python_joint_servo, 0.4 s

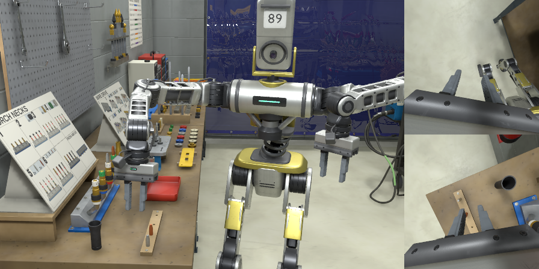R joints 100 38 -111 64 -80 69 18, 605 -291 117, 21 3 -98, 11 -99 0, 29. L joints 127 54 -121 119 -72 80 30, 375 223 182, 0 0 -100, -46 -89 0, 47. Torso joints 377. Base. Camera 1493 156 618, -92 -27 -29, -28 96 1
right.servo_j([1.742, 0.667, -1.936, 1.121, -1.399, 1.197, 0.316])
right.gripper.move(0.029)
left.servo_j([2.211, 0.948, -2.115, 2.082, -1.257, 1.398, 0.526])
left.gripper.move(0.047)
torso.move(0.377)
base.move(0.000, 0.000, 0.000)

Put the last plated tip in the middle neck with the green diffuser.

right.servo_j([1.649, 0.557, -1.936, 1.066, -1.450, 1.078, 0.374])
